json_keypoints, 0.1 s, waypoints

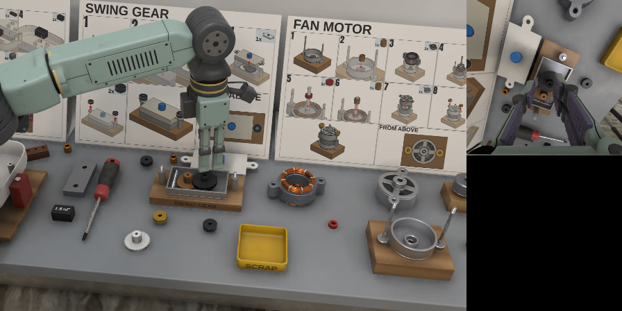R 682 -418 89, 1 0 -100, -98 -20 -1, 30. Camera -65 -363 686, 78 -11 -62, -10 -99 5
{"arm": {"points": [680.6, -416.9, 209.1, 706.4, -412.5, 89.3, 657.2, -422.5, 88.8]}}

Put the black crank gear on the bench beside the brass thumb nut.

{"arm": {"points": [670.0, -411.0, 201.8, 695.1, -415.4, 81.9, 645.5, -406.9, 81.8]}}
